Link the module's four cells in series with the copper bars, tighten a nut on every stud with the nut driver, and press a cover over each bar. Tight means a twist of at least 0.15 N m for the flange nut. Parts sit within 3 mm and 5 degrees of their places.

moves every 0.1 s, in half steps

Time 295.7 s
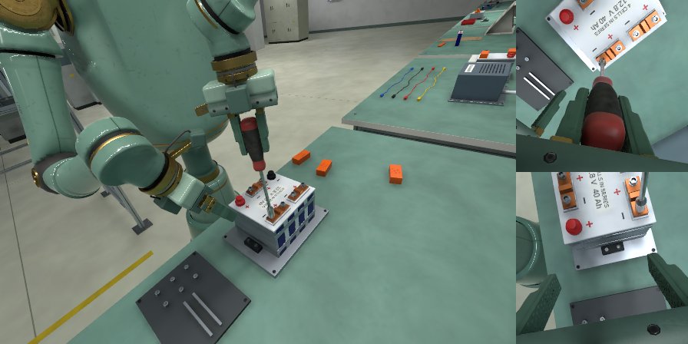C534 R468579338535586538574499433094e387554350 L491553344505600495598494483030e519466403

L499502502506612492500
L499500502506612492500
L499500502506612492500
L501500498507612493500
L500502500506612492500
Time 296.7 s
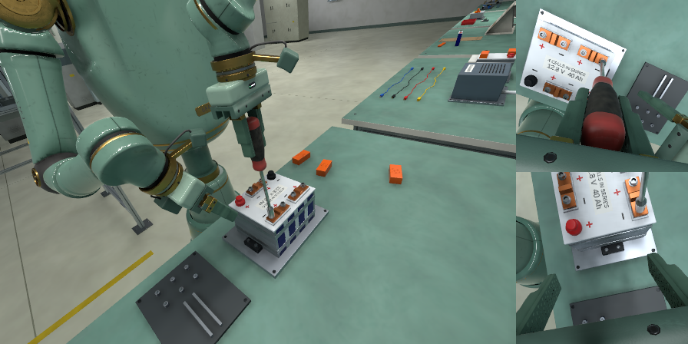C534 R468579338535586538574499433094e387554350 L491553344506600496440500420030e518465403

L500502497505594493500
L503500500502574497500
L501500498501544498500
hold
hold
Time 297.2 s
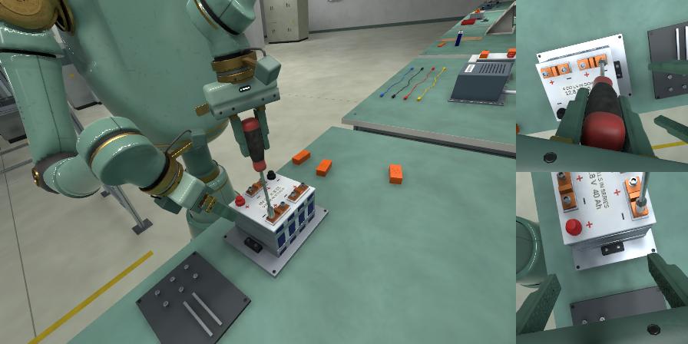C534 R468579338535586538574499433094e387554350 L491553344506600496407504463030e518464403

L501500498
L500498500500498500500
L500496503497492500500
L499492502496486499500
L498490499
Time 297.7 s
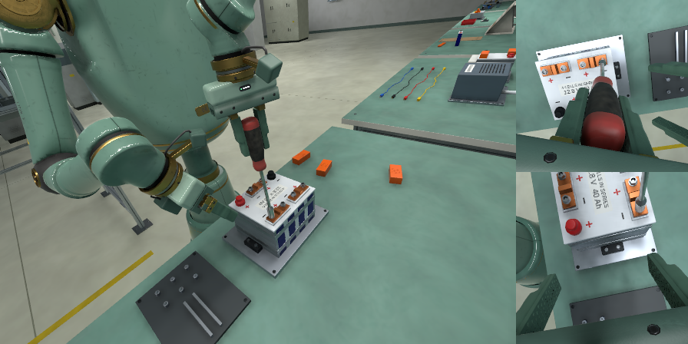C534 R468579338535586538574499433094e387554350 L491552344507600495410504458030e518464403

L500492500497492500500
L500496500496472502500
L498498499496446502500
L497498500495420504500
L497498500494402505500
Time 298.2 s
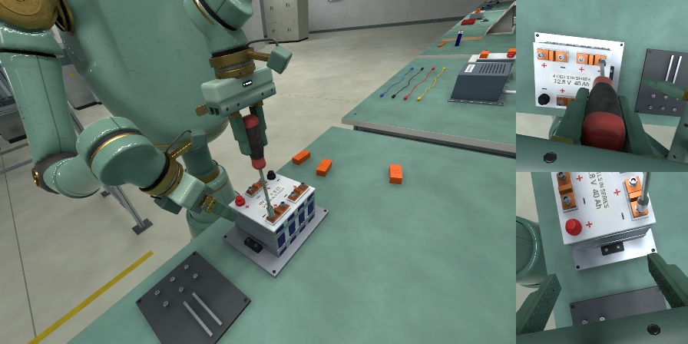C534 R468579338535586538574499433094e387554350 L491552344507600495431501428030e518463403

L499500502493392507500
L499500502493390507500
L499500502493392507500
L499498502493390507500
L499498502493390507500
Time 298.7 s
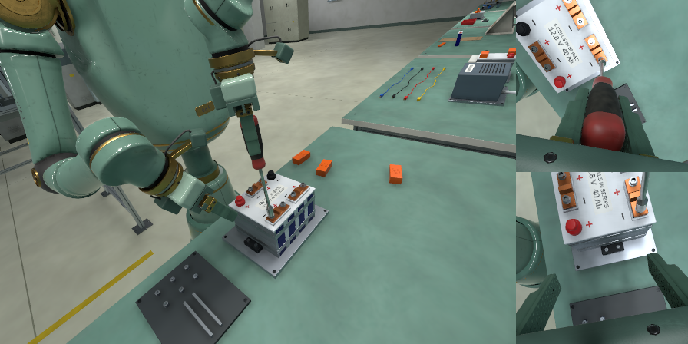C534 R468579338535586538574499433094e387554350 L490552344506600495521493403030e519464403

L498498499494390505500
L498498499494392505500
L501498498493390507500
L501498498493390507500
L502498501493390507500
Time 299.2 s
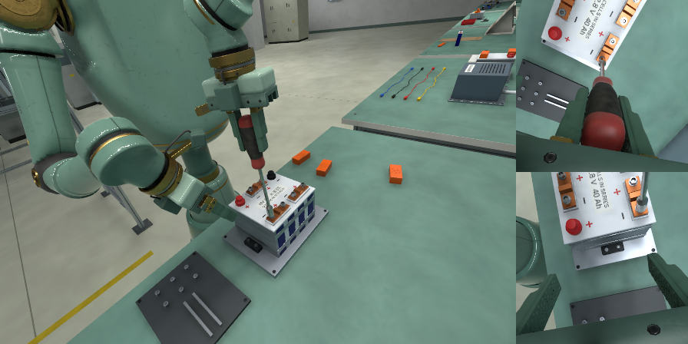C534 R468579338535586538574499433094e387554350 L490551344505600494593493465030e519466403

L500498500494390505500
L500498500494390505500
L500498500494390505500
L503500502493390507500
L502500504493392507500e502500501
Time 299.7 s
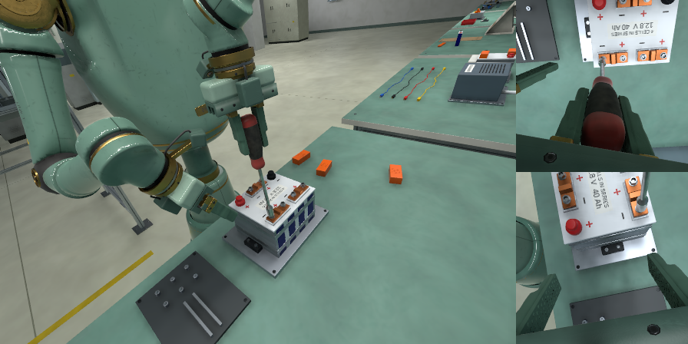C534 R468579338535586538574499433094e387554350 L491551343506600494580499559030e520467404

L499500502494390505500
L499498502494390505500
L500498503493390507500
L502500504493390507500
L499500502494390505500
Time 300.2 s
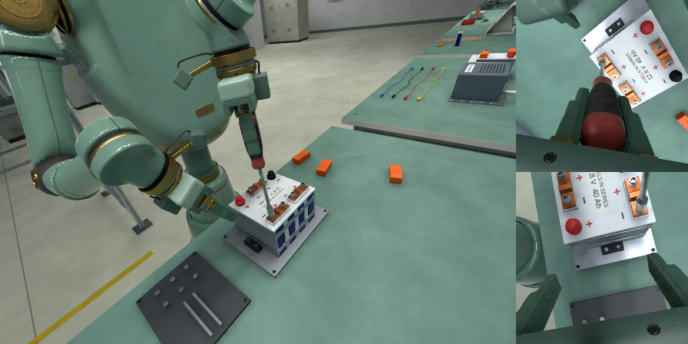C534 R468579337535586538574499433094e387555349 L491552344506600493495507600030e521467404

L497500500494390505500
L497498500494392505500
L499498502494408505500
L500498503494428505500
L502498501498458503500
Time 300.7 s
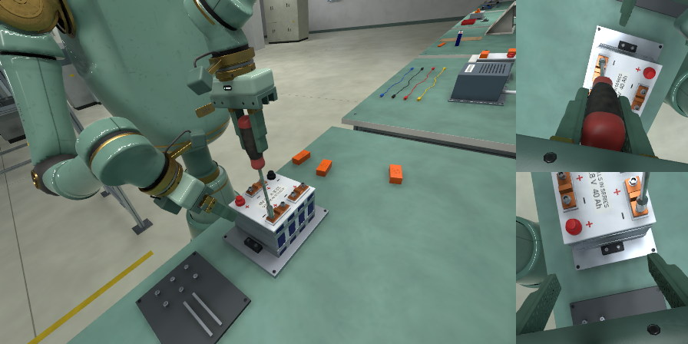C534 R468579338535586538574499433094e387555349 L491551344507600494421509560030e522469405

hold
hold
hold
hold
L499500502
L499500504
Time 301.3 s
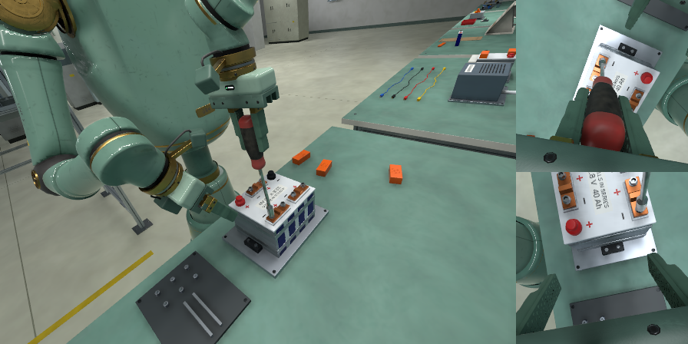C534 R468579338535586538574499433094e387555349 L491552344507600495417509555030e522470404

L499502504
hold
L500502500
L501502498
L502502497
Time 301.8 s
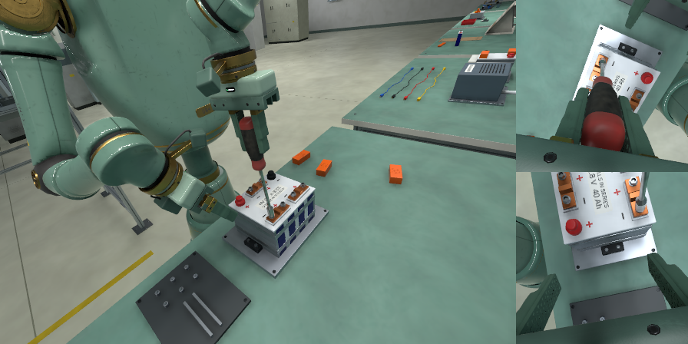C534 R468579338535586538574499433094e387555349 L491552344507600495417508555030e522470404

L504502498
L503502500498508499500
L504500498500520497500
L504500498500534497500
L504500498501544496500
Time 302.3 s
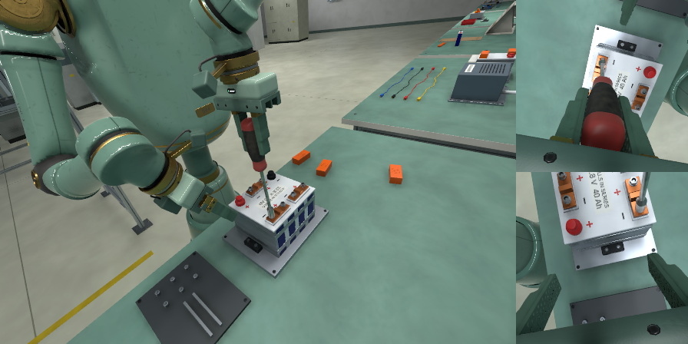C534 R468579338535586538574499433094e387555349 L492553344505600495427507568030e522471404

L504502498501556496500
L502502497502566494500
L502500497503586492500
L501500496504604491500
L500500497504612491500
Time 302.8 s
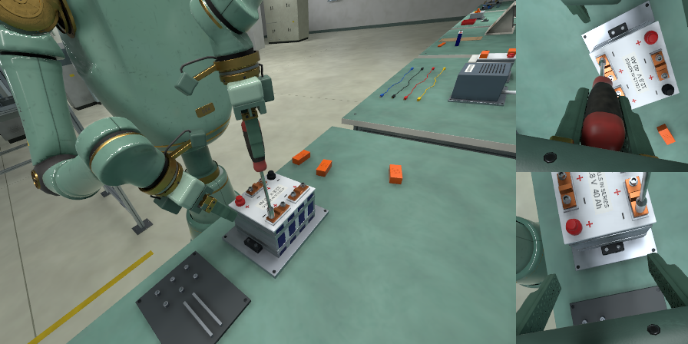C534 R468579338535586538574499433094e387555349 L492553343505600495494505600030e521469404

L501502498503614492500
L503502500503616492500
L503500500503614492500
L498500499504614491500
L500500497506614492500
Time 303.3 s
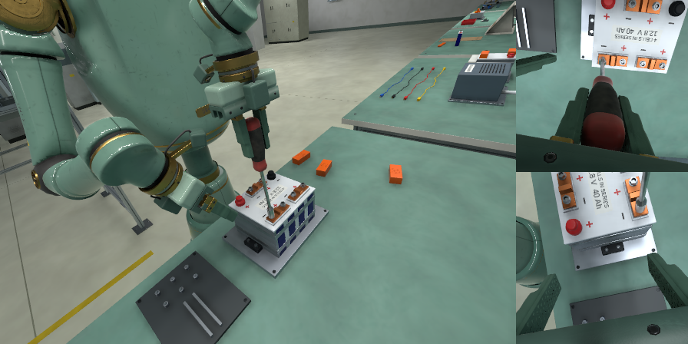C534 R468579338535586538574499433094e387555349 L491553343505600494582499557030e520468404

L498502499506614492500
L499502502506616492500
L498500503506616492500
L498500503506614492500
L499502504506614492500
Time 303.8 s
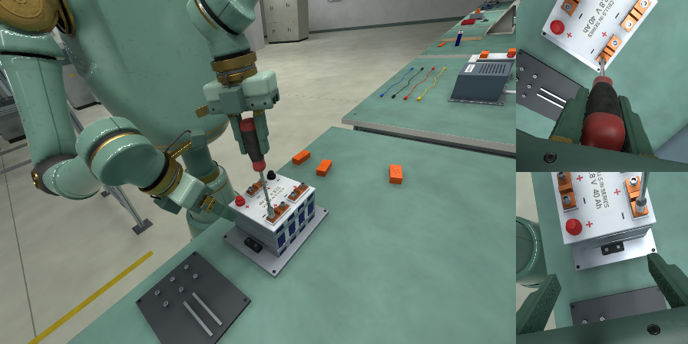C534 R468579338535586538574499433094e387555349 L491553344505600494590493458030e519467403

L499502504506614492500
L500500500509614491500
L503500500509616491500
L500500503507616490500
L502500501506614492500
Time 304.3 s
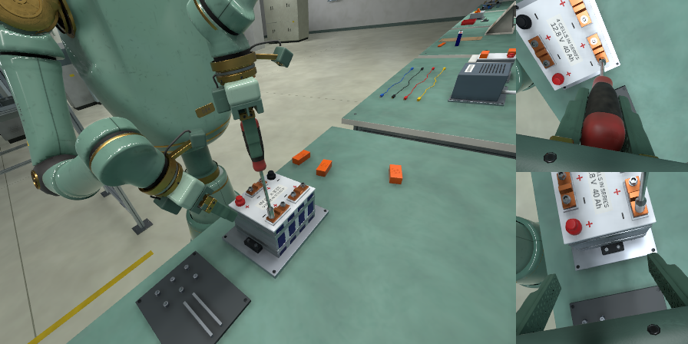C534 R468579338535586538574499433094e387555349 L490553344505600495509495401030e519466403

L502500501506614492500
L502502501506614492500
L503502500506614492500
L503500500506612492500
L503500500505596493500
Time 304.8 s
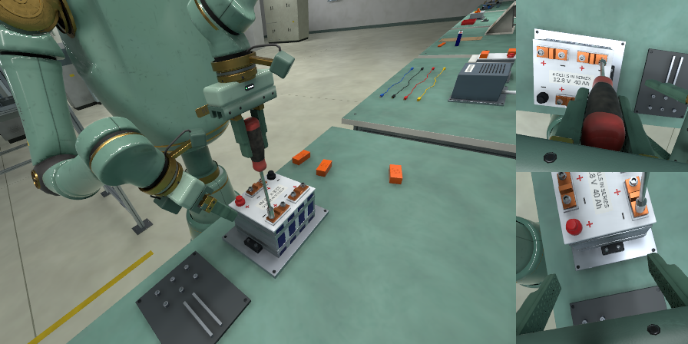C534 R468579338535586538574499433094e387555349 L491553345506600495420502439030e518465403

L502502501502576494500
L500502500501544496500
hold
hold
hold
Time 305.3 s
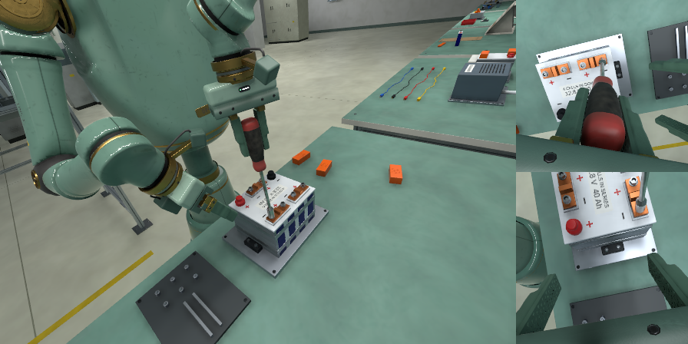C534 R468579338535586538574499433094e387555349 L491553345506600495407504463030e518465403

L501496498500492500500
L502494501497486500500
L502492501497488500500
L498492499498490499500
L497494498498472499500
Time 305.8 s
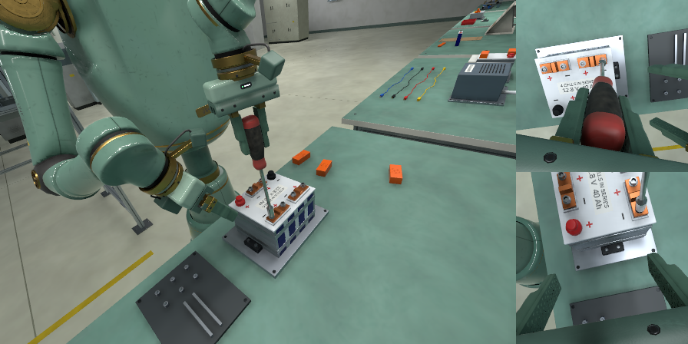C534 R468579338535586538574499433094e387555349 L491552345506600495411503454030e519464404

L496496502494446501500
L499498502492418504500
L497498500494400505500
L499500502494392508500
L496500502493392507500
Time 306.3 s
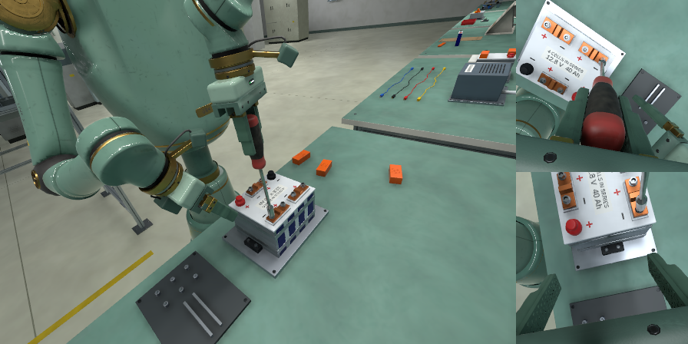C534 R468579338535586538574499433094e387555349 L491552345506600495472497404030e519464403

L497500500493392507500
L498498499493390507500
L501498498493390507500
L500498500493390507500
L500498500493390507500
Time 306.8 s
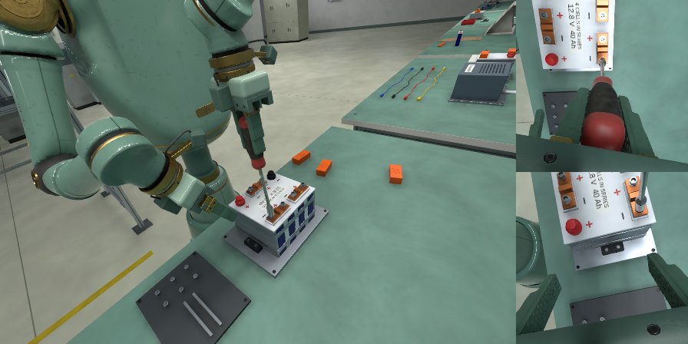C534 R468579338535586538574499433094e387555349 L490552344505600494565492424030e519465404

L498498499494390505500
L500500500494390505500
L500500500494390505500
L504498501493390507500
L504498501493390507500
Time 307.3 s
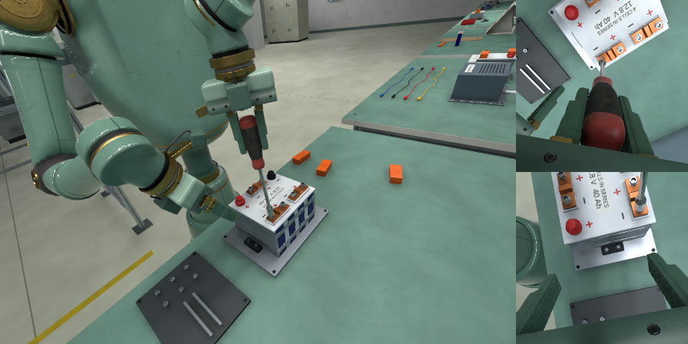C534 R468579338535586538574499433094e387555349 L491552344505600494599495514030e520467404

L503498502493390507500
L499498502494390505500
L499498502494390505500
L499498502494390505500e500500500
L500498503493390507500
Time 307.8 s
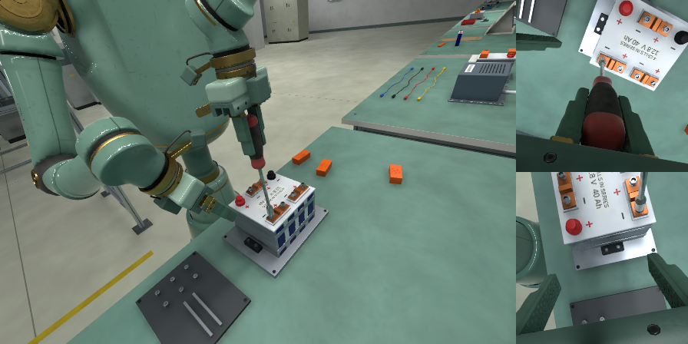C534 R468579338535586538574499433094e387555349 L491552344506600494542503591030e521468404

L500498503493390507500
L499500502494390505500
L499500502494390505500
L500498503493390507500
L499498504493394507500
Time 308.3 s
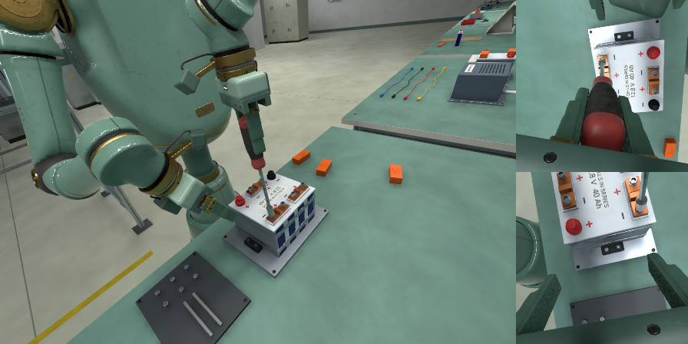C534 R468579338535586538574499433094e387555349 L491552344507600494447509585030e522470405

L499498502495408507500
L500498500497428505500
L500498500498460503500
L502500501499486502500
L500500500500498500500
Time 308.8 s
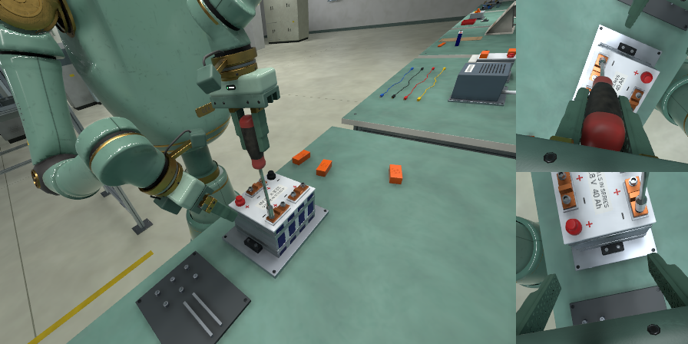C534 R468579338535586538574499433094e387555349 L492552344506600494417508555030e523471405

hold
L497498500
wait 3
L499500502
hold
L499502502
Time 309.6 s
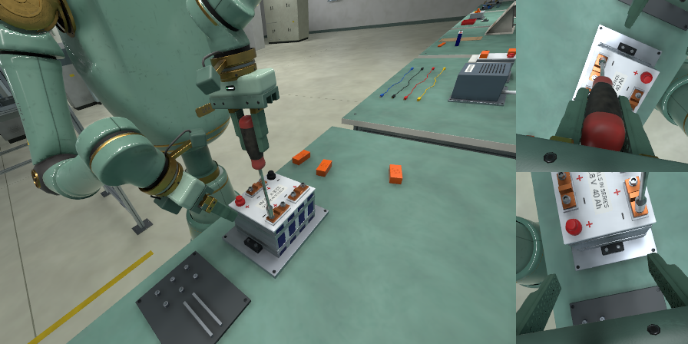C534 R468579338535586538574499433094e387555349 L491552344507600494417509555030e523472405

L500502500
L503502500
hold
L504502498
L501502498500504497500
L504502498500514497500
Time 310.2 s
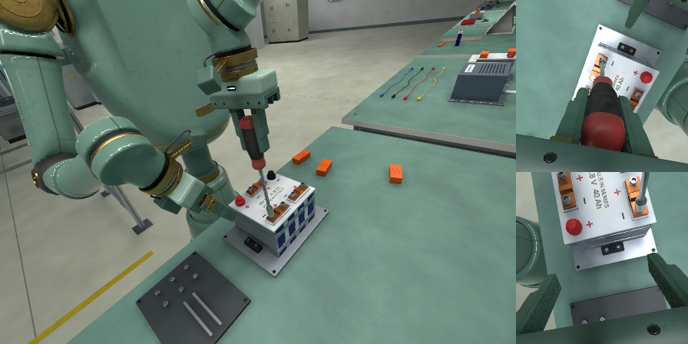C534 R468579338535586538574499433094e387555349 L491552344506600495417508555030e523472405

L504500498500526497500
L504500498501538496500
L505500496502550497500
L505500496502560497500
L501500498502576494500
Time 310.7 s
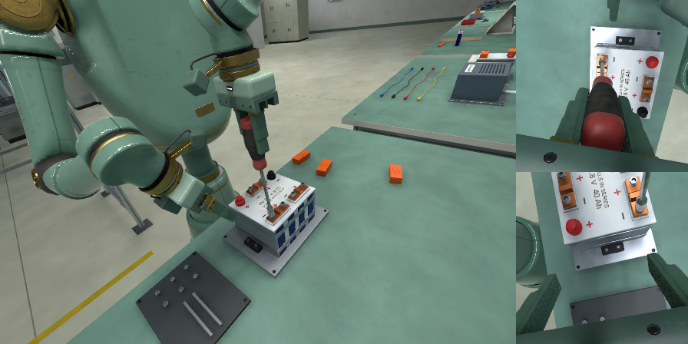C534 R468579338535586538574499433094e387555349 L492552344505600495444507582030e523471405

L498500499501596491500
L501500498503608492500
L502500497505612493500
L501502496506614492500
L498500499504616491500
